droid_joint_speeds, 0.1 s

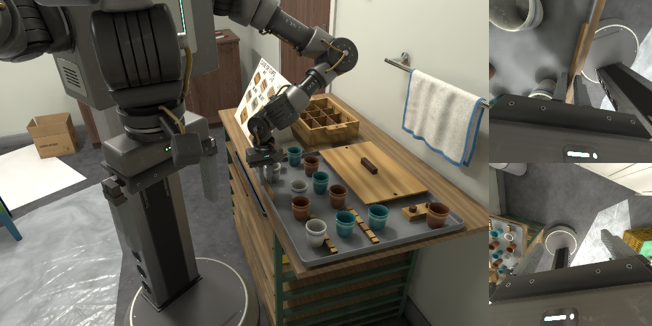R joints 113 34 -107 97 -84 18 151, 544 -275 431, 0 0 -100, 0 -100 0, 110. L joints 52 39 -120 124 -55 -53 -45, 211 256 48, 0 0 -100, -51 -86 0, 14. Torso joints 884. Base. Camera 863 -449 718, -62 58 -53, 71 70 -7

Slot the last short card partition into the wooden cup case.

[0.00, 0.00, 0.00, 0.00, 0.00, 0.00, 0.00, 0.00, 0.00, 0.00, 0.00, 0.00, 0.00, 0.00, 0.00, 0.87, 0.000, 0.000, 0.000, 0.00]
